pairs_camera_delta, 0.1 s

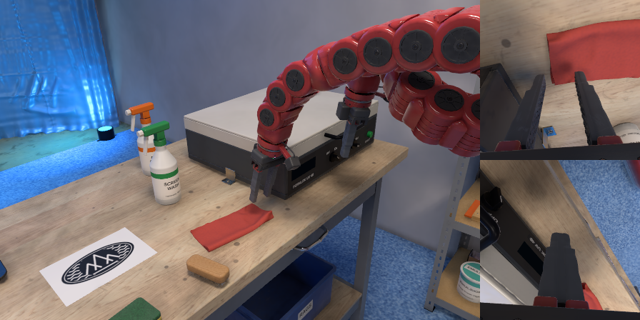R 272 -21 963, -6 84 53, 10 54 -84, 0. L 52 87 943, -14 82 56, -79 25 -56, 35. Camera 553, -5 -90 -44

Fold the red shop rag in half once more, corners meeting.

R: position x=-1 y=+0 z=+0 | L: position x=-3 y=+22 z=+15 rotation rx=-0.7 ry=+0.4 rz=-0.8
